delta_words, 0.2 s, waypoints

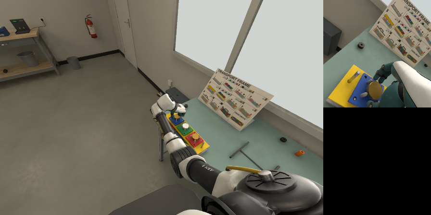R 104 637 551, 0 100 1, 85 0 52, 48, tips 15 16 124, 24 78 125, 6 79 125, -10 42 59, -22 40 53. Base. Head -22 45. Camera 1558, 0 71 71, 100 0 0

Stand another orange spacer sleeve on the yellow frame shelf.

R right 0 open 1t500499500i500500500m500500500r500500504l500499503 B500500500
